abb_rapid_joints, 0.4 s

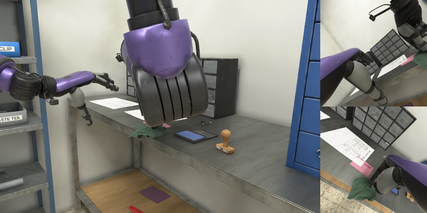R joints 1 14 -14 109 -11 -89 61, 619 -384 916, -7 12 -99, 70 -70 -13, 0, tips 27 70 215, 29 96 217, 12 79 110, -17 75 98, -39 73 89. L joints 48 19 -103 88 -52 -51 112, 716 -111 970, 60 -36 -72, -59 41 -70, 168, tips 26 19 216, 37 -183 218, 7 -183 219, -22 -184 213, -49 -181 180. Torso joints 793. Camera -349 -502 1207, 97 11 -22, 11 -99 1
T_ROB_R: MoveAbsJ [1.1,14.3,-14.3,108.9,-10.7,-89.4,60.9], vmax, fine, tool0;
T_ROB_R: g_MoveTo 0.0;
T_ROB_R: Set_thumb [27.1,70.3,215.4];
T_ROB_R: Set_index [28.7,95.6,217.0];
T_ROB_R: Set_middle [11.6,78.6,110.1];
T_ROB_R: Set_ring [-17.4,75.0,97.8];
T_ROB_R: Set_little [-39.0,72.7,89.0];
T_ROB_L: MoveAbsJ [47.6,19.0,-103.1,87.5,-52.3,-50.7,112.0], vmax, fine, tool0;
T_ROB_L: g_MoveTo 168.0;
T_ROB_L: Set_thumb [26.4,18.6,216.2];
T_ROB_L: Set_index [36.8,-182.5,218.3];
T_ROB_L: Set_middle [7.0,-183.1,219.2];
T_ROB_L: Set_ring [-21.9,-184.0,212.8];
T_ROB_L: Set_little [-49.1,-180.9,180.0];
Set_torso [792.9];

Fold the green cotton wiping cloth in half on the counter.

T_ROB_R: MoveAbsJ [1.1,14.3,-14.3,108.9,-10.7,-89.3,60.9], vmax, fine, tool0;
T_ROB_R: Set_thumb [28.4,84.6,210.3];
T_ROB_R: Set_index [31.1,82.1,211.7];
T_ROB_R: Set_middle [11.3,78.6,110.4];
T_ROB_R: Set_ring [-17.5,75.2,98.1];
T_ROB_R: Set_little [-38.2,72.9,89.8];
T_ROB_L: MoveAbsJ [45.8,15.5,-108.5,74.6,-81.9,-52.8,134.1], vmax, fine, tool0;
